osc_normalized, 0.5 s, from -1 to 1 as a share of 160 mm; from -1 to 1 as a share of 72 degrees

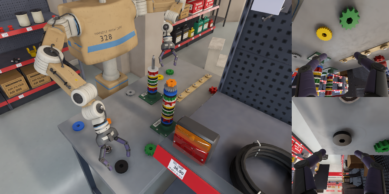R 619 -422 56, 57 -2 -82, 5 100 1, 74, tips 0 -45 146, 0 45 147. L 322 262 108, 39 -30 -87, 60 80 0, 70, tips 0 44 146, 0 -43 147. Base. Camera 987 -646 754, -53 55 -65, 71 70 1

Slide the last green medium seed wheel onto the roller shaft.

[-0.002, 0.002, 0.002, 0.000, 0.000, 0.000, -0.18, 0.000, 0.000, 0.000, 0.000, 0.000, 0.000, -0.135, 0.290, -0.238, -0.001, 0.001, -0.014, -0.11, 0.000, 0.000, 0.000, 0.000, 0.000, 0.000, 0.000, 0.000, 0.000]
